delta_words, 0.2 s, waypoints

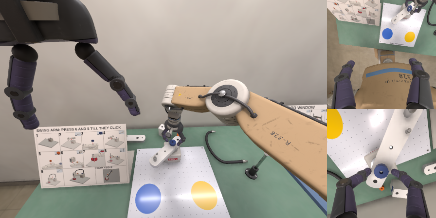R 49 522 432, 0 100 0, -92 0 39, 47, tips 0 -32 145, 0 31 146. L -121 117 150, 0 100 0, 98 0 22, 126, tips 0 75 146, 0 -74 147. Base. Camera 662, 0 58 81, 100 0 0

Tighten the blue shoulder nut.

R down 1 near 1 ccw 25 close 1t500500500i500500500 L right 0
